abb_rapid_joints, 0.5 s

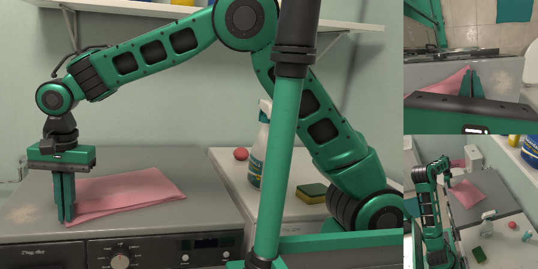R joints -85 35 -20 88 -19 57 -83, 436 567 874, 0 0 -100, 21 98 0, 4. Camera -219 408 1266, 94 -21 -28, -20 -98 7
MoveAbsJ [-85.0,34.6,-19.6,87.9,-19.2,57.1,-82.9], vmax, fine, tool0;
g_MoveTo 4.5;

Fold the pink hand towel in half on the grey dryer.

MoveAbsJ [-85.0,34.7,-19.5,88.0,-19.3,56.9,-82.9], vmax, fine, tool0;
g_MoveTo 9.5;
